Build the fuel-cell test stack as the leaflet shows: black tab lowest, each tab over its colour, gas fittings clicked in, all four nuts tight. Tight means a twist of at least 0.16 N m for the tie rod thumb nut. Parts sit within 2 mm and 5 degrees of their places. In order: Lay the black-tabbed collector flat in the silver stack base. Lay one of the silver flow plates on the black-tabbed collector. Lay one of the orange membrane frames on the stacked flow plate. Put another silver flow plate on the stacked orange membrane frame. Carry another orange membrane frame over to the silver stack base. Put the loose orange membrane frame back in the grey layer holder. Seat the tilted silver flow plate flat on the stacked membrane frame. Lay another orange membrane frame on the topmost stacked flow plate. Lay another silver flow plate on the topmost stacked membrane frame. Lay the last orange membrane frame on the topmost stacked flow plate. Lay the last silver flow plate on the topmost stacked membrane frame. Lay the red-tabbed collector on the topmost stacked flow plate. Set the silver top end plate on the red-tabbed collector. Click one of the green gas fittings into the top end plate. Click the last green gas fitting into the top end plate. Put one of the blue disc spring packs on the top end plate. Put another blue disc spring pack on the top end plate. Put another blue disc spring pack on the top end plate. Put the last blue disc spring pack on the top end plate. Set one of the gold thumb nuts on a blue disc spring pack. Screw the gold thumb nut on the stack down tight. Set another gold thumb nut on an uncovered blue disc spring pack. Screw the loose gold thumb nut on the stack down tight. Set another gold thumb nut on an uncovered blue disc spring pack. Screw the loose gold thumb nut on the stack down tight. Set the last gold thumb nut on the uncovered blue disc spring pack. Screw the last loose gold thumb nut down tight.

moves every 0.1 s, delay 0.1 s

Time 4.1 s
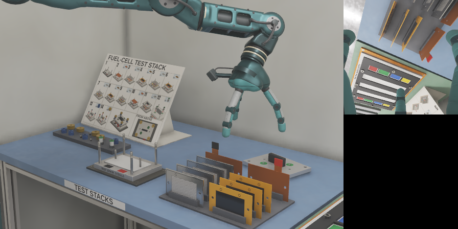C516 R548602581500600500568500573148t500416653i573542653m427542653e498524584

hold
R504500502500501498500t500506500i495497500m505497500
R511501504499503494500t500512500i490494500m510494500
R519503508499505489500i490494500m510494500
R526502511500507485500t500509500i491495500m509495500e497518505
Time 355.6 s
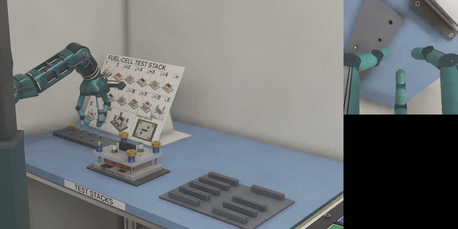C516 R436633696501600499447500415041t500471652i525514652m475514652e379594638

R475500546500483500500
R475500546501483501500
R476500546501484501500
R476499546501485500500
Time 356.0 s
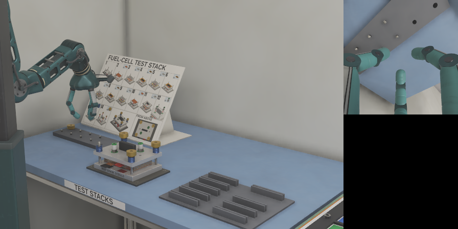C516 R423634719502600499474499404041t500471652i525514652m475514652e384593648

R475499547501486500500
R475500546501487501500
R476501546501488501500
R477505544501490501500
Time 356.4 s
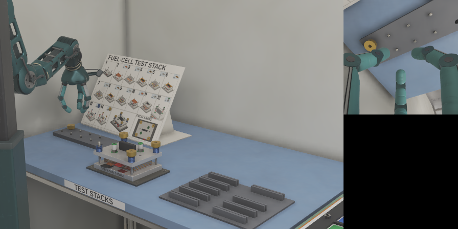C516 R413634736501600499492499400041t500471652i525514652m475514652e385590658

R480518537501494501500
R486531527501497501500
R493533514
R498527504
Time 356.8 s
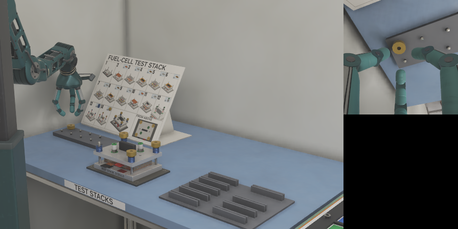C516 R404645751500600499500499400041t500471652i525514652m475514652e386585671

R500516499501501500500
hold
hold
hold
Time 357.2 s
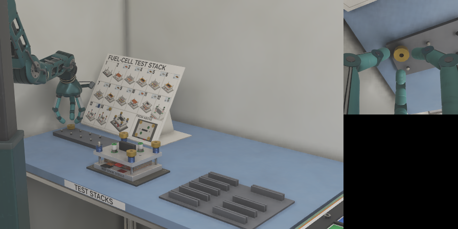C516 R404649751500600500500500400041t500471652i525514652m475514652e386585671

R501505500500495500500
R501511499500491500500t500504499i496498499m504498499
R501514499500494500500t500501500i499500500m500500501
R500514499t500503499i496498499m504498499
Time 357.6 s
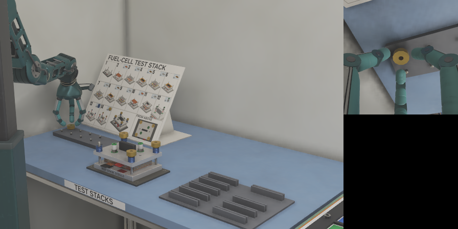C516 R405653751500600500508500400037t500473652i523513652m477513652e386585671

R500508499t500499501i501501501m499501501
hold
hold
R500500500t500503500i498499500m502499500
Rt500506500i496498500m505497500
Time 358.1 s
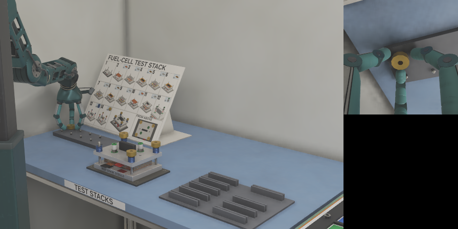C516 R405655751500600500508500400038t500472653i524514652m476514653e386585671

hold
Rt500505500i496498500m505497500
R500500500t500506500i496498500m505497500
Rt500501500i496498500m505497500
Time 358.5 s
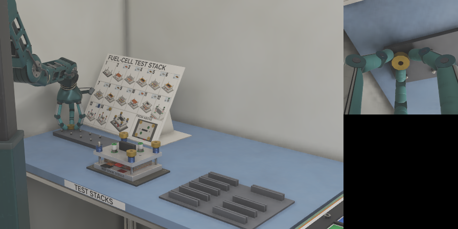C516 R405655751500600500508500400028t500478653i520511652m481511653e386585671

Ri496498500m501500499
Rt500506498i496497498m506496497
Rt500513495i488493494m514492493
Rt500517492i483490490m520488489
R500498500t500514494i486492493m516490492
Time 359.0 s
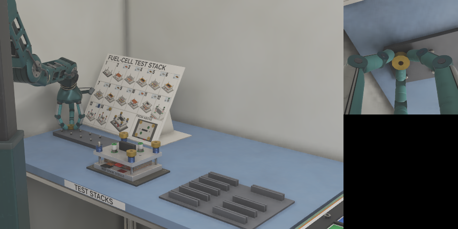C516 R405655751500600500508500400024t500480653i517510652m482510653e386585671

R500487499t500513494
R500473499i487492493
R501460498500499500500
R503453493t500513494i486492492m517490491
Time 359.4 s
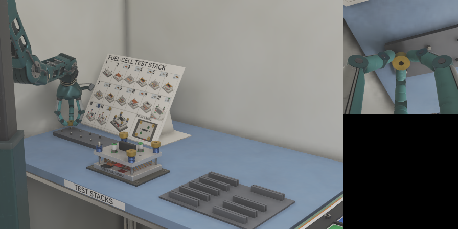C516 R405649751500600500508500400023t500480653i517510652m483510653e386585670

R509463477t500515493i484490491m519489489
R516478460t500516492i482489489m521488488
R519489451500499501500t500517492i481489489m522487487
R520495449
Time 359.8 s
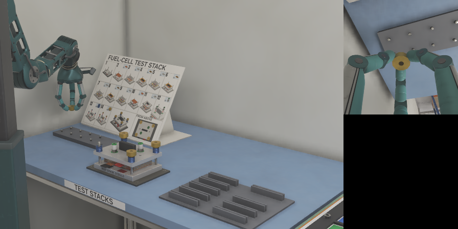C516 R409634741500600500509500400023t500481653i517510652m483510653e386588663

R520499449499498500500
R520501449
R520501449
R520501449499499500500
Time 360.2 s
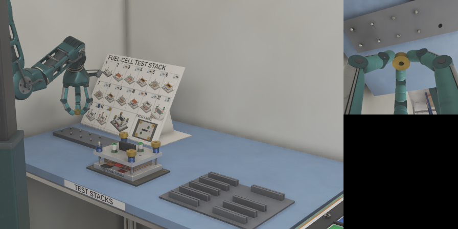C516 R419632716500600501511501401023t500481652i517510652m483510653e383593645

R520501449
R520500449499499500500
R520500449
R520501450499499500500
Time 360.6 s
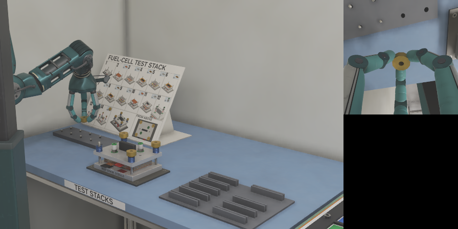C516 R427632697500600501512501401023t500481652i517510652m483510653e380594639

R520501450
R521500449499499500500
R521500449
R520501452
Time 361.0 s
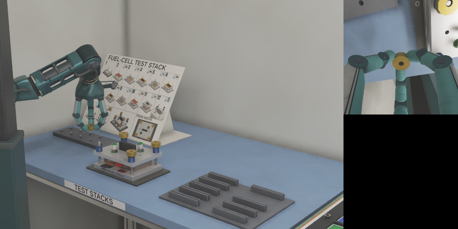C516 R438632672500600501513501401023t500481652i517510652m483510653e380594636

R516503461
R511504472
R506503485
hold
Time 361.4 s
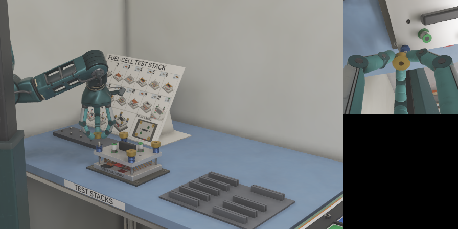C516 R444633657500600501514501401023t500481652i517510652m483510653e383594635

hold
hold
R501501501
R501502502500500501500
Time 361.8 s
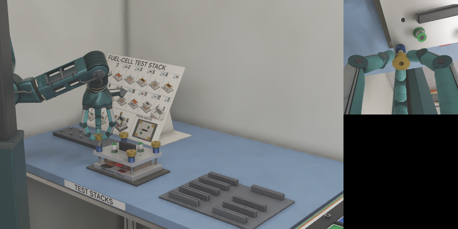C516 R444634656500600500514500401023t500481652i517510652m483510653e383594635

hold
R500502501
R500505500
R500507500
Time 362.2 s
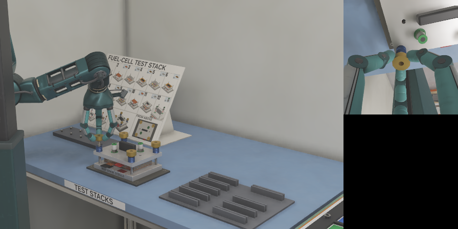C516 R445635657499600500514500401023t500481652i517510652m483510653e384594635

R500506500
R500506500
hold
R500501500
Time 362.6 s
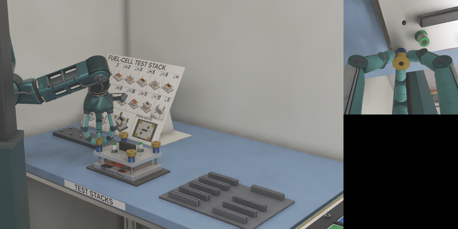C516 R444638657499600500514500401023t500481652i517510652m483510653e383594635

hold
hold
R500501500500523500500t500524487i472484481m530481478
R500501500499546500500t500530482i466481473m537478470
R500501500499553500500t500531481i465481472m537477469
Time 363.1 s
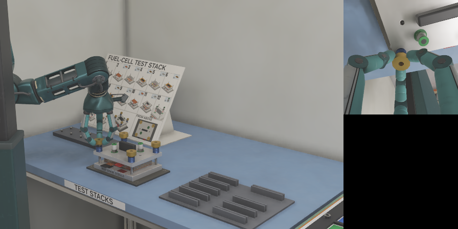C516 R445638657499600500500500400022t500481652i517510652m483510653e381594635

R499501500500550500500t500524487i472485481m530482479
R499500500500531499500t500508497i490494496m511493495
R499500501500511499500t500499500i501500500m500500501
R499501501500503500500t500498500i501501500m499501500
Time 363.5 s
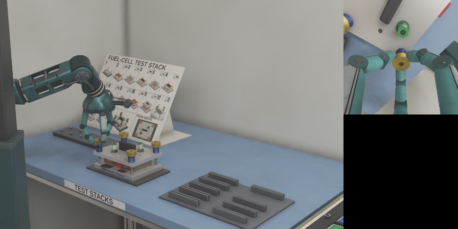C516 R445638657499600500439499421022t500481652i517510652m483510653e371594634

Rt500498500i501501500m499501500
Rt500498500i501501500m498501499
Rt500494500i504502500m495503499
Rt500493500i507504500m494504500
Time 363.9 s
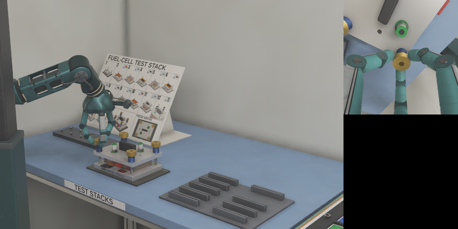C516 R445638657499600500437499423028t500478653i520511652m480511653e370594634

Ri507504500m495503500
Ri503502500
R500499498
R499498488500500499500
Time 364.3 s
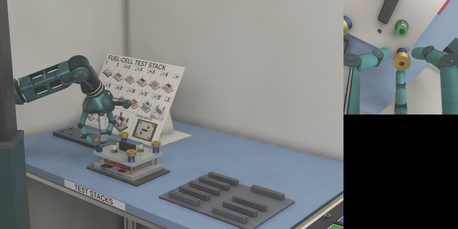C516 R444638657499600500437499423042t500471653i526515652m475514653e370594634

R496498477
R494499474500500499500
R492500476
R485501485t500507498
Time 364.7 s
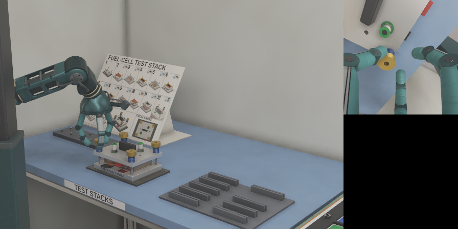C516 R444637648501600501436501423045t500466654i525515652m475515653e367594635

R479500498
R479500513t500504499
R484501525t500501500
R496501529t500498501
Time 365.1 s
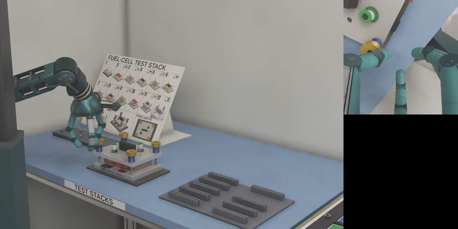C516 R437637647500600500436501423039t500475651i525515652m475515653e361593635

R509501526t500495501
R517500513t500496501
R519500498
R516500485
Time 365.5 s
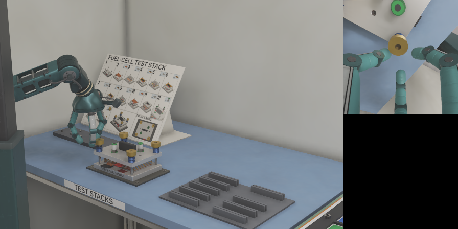C516 R438637657500600500437500423041t500473652i525515652m475515653e363593633

R510500478
R502500475
R494500476t500507498
R485501485t500508498
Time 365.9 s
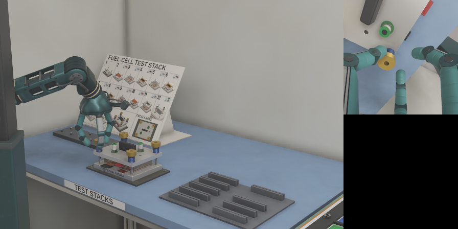C516 R444637649501600501437501423046t500465654i525515652m475515653e368594634

R479500497t500508498
R479500513
R484501525
R496501528t500498501
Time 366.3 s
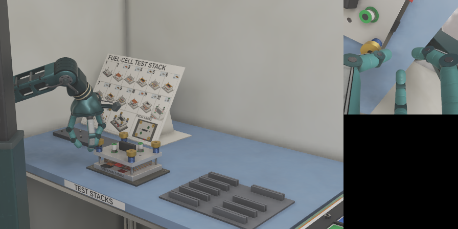C516 R436637649500600500436500423037t500478651i525515652m475515653e359593634

R508501525t500495502
R517500512t500496501
R519499498
R515500486t500498500
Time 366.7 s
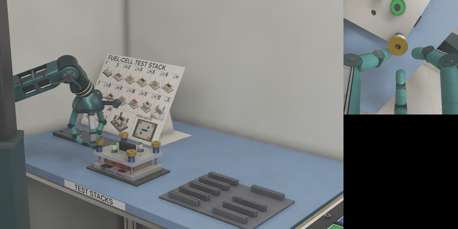C516 R438638657500600500437500423040t500473652i525515652m475515653e363593633

R510500478
R503500474
R494501475t500506499
R485501484t500508498
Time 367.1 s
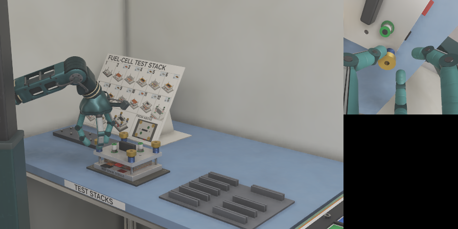C516 R444638648501600500436501423045t500466654i525515652m475515653e367594635

R479500497t500508498
R479500513
R483500525
R496501529t500498501
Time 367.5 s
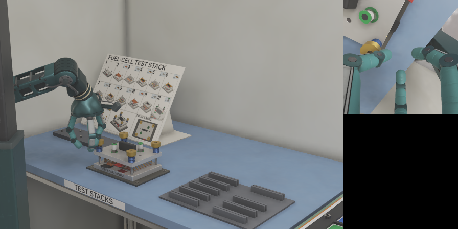C516 R436638649500600500436500423037t500477650i525515652m475515653e359593634

R509501525t500495502
R517500512t500496501
R519500498t500497501
R515500485
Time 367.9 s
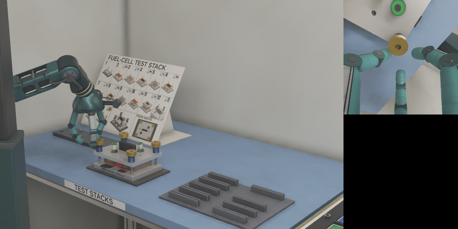C516 R440638657500600500437500423041t500472652i525515652m475515653e365594633

R510500478
R503500474
R494500475t500506498
R484501484t500508498
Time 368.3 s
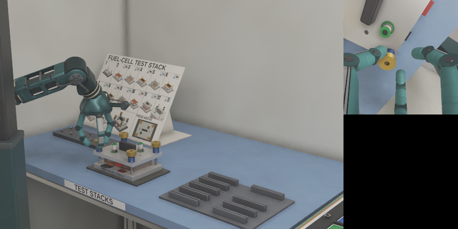C516 R444638648501600500436501423045t500466654i525515652m475515653e367594635

R479501498t500507498
R480500513
R484500525
R495501529t500497501
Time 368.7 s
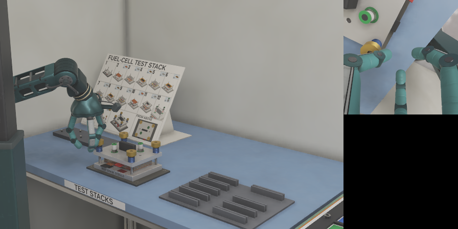C516 R436638648500600500436500423037t500477651i525515652m475515653e359593634

R509501526t500496502i498499501m502499500
R523500514t500501500i497498499m504498498
R529499502t500506498i492495497m509495496
R520499498t500499500i499500500m501500500
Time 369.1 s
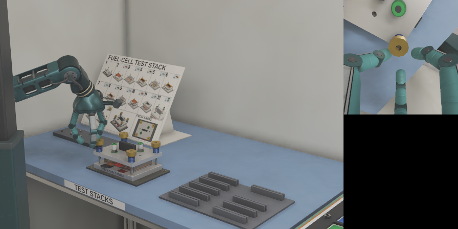C516 R441638657500600500437500423036t500475652i523513652m477513652e368594633

Rt500497501
hold
R499500500
R500500498t500498500i502501500m497501500
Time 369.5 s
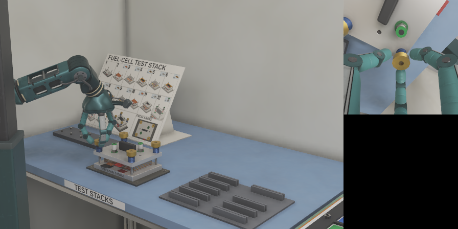C516 R444638657500600500437500423036t500473652i523513652m477513652e369594634

R499500488t500498500i502501500
R497500478m498501500
R495500475
R491500476
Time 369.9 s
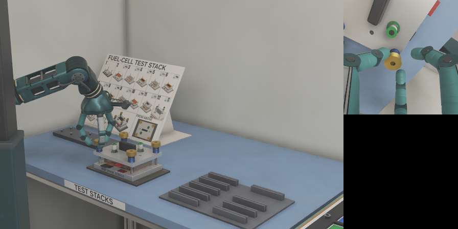C516 R444638652500600501437501423042t500469653i524514652m475514652e368594634

R484501485t500505499
R479501498t500505499
R480500513
R484500525t500501500
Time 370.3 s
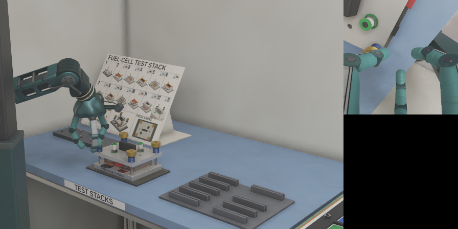C516 R438638646500600500436501423039t500474652i525514652m475514652e360593635

R496501530t500497501
R509501527
R517501513t500497501
R519500498
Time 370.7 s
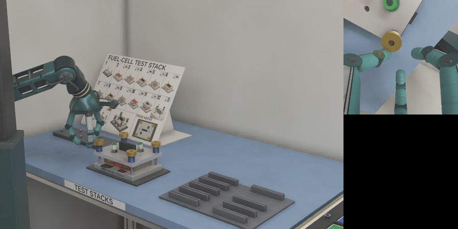C516 R436638656500600500437500423040t500473652i525514652m475514652e361593632

R516499485
R510500478
R502500474t500503499
R493501475t500506498
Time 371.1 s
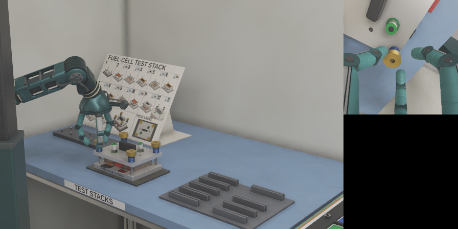C516 R444638651500600501437501423044t500466654i525514652m475514652e368594634

R485501485t500508497
R479500498t500507498
R480500513
R484501525
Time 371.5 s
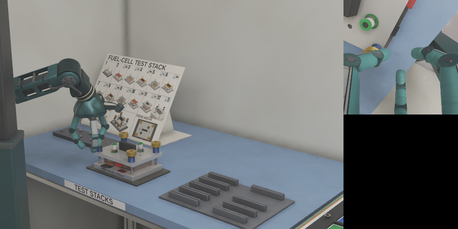C516 R439638645500600501436501423039t500474651i525514652m475514652e363593635

R496501528t500497501
R508501525t500495502
R516500512t500496501
R519499498
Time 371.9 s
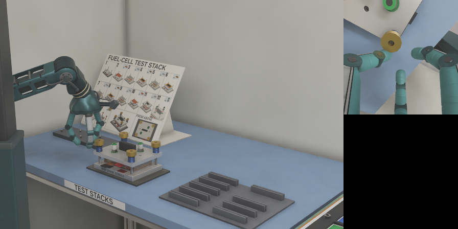C516 R436638656500600500437500423039t500474652i525514652m475514652e361593632

R516499486
R511500478
R503500474
R494501475t500506499
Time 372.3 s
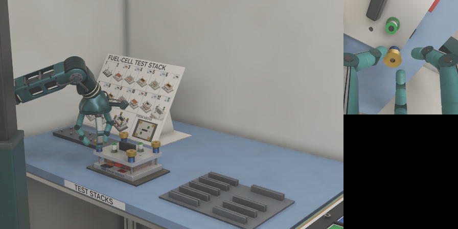C516 R444638652500600501437501423044t500466653i525514652m475514652e368594634

R484501485t500508498
R479500498t500507498
R480500513t500504499
R484501525
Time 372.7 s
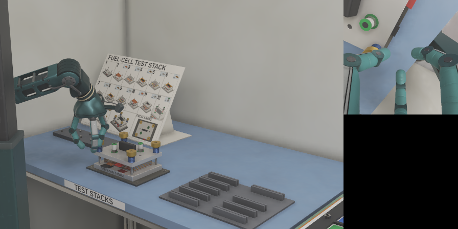C516 R439638645500600501436501423039t500473652i525514652m475514652e363593635

R495501529t500497501
R509501525t500496502i499499500m502499500
R523500513t500501500i496498499m504498499
R529500502500497500500t500506499i491495497m508495497
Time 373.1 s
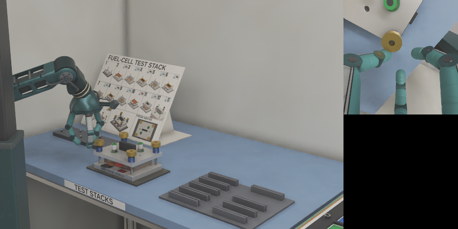C516 R438638657500600500437500423038t500474652i524514652m476514652e364593633

R520500498500483500500t500499500i499500500m500500501
R506500499500468500500t500497501m498501501
R500499500500461500500
R499499500501460500500t500501501i499499501m501499501
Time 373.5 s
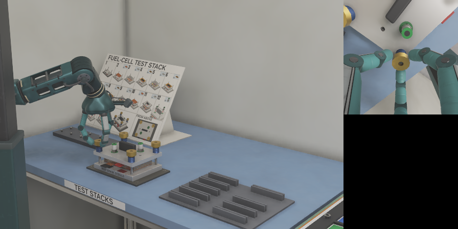C516 R444638657500600499465500406035t500474652i522513652m478513652e375594634

R500500500501461500500t500504500i496498500m504498500
R501500500500464500500t500505500
R501500500500479501500t500503499i496498498m504498498
R500501500500498501500t500509497i489493495m512493495
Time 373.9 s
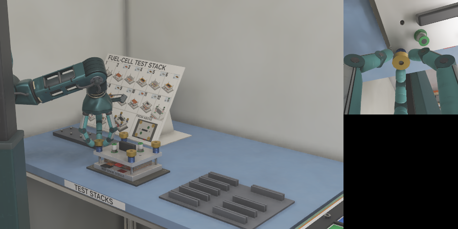C516 R444638657501600500520500402028t500478652i519511652m480511652e383594635

R500501499500523500500t500502499i498499499m502499499
R499500499500544500500t500505498i495497498m507496497
R499500500500553500500t500509497i490494496m512493495
R499500500500554500500t500509497m511494495
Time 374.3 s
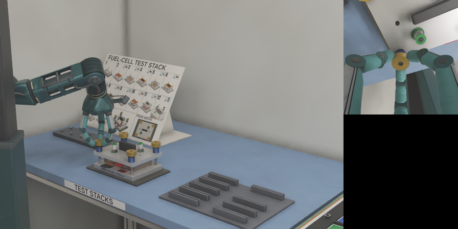C516 R445638657500600500487500401026t500479652i517510651m481511652e378594635

R499500500500554500500t500502499i497498499m503498499
R499500500500550499500t500499500i501500500m499501500
R500500501500530499500t500498500i502501500m498501500
R500500501500505499500t500497500i502501500m497501500
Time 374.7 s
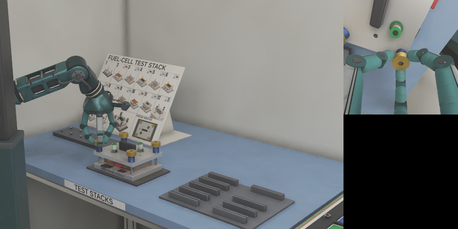C516 R444638657500600500417500444027t500478652i518510652m481511652e367594633

R499500500499478500500t500497500i502501500m497502500
R499501500499457500500t500497500i502501499
R501501500500448500500i502501500
R502500500501446500500t500502501i499499501m502499501
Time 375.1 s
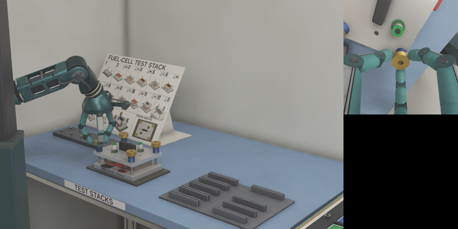C516 R444639657500600499446499416033t500475652i520512651m478513652e372594634

R501499500500446500500t500504500m503498500
R500499500500450500500t500504500i497498501m504498500
R500499500500470501500t500506498i494496497m507496497
R500500500500495501500t500511495i486492493m514492493
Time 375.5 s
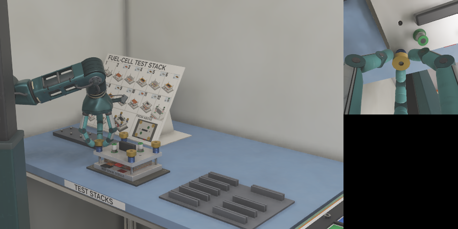C516 R444639657501600500518500402028t500478652i519511653m480511652e383594635

R500500500500523501500t500511495i486492492m515492492
R500500500500544501500t500506498i491495496m510494496
R500499500500552500500t500508497i489494495m512493495
R499499500500554499500t500507498i491495496m510494496
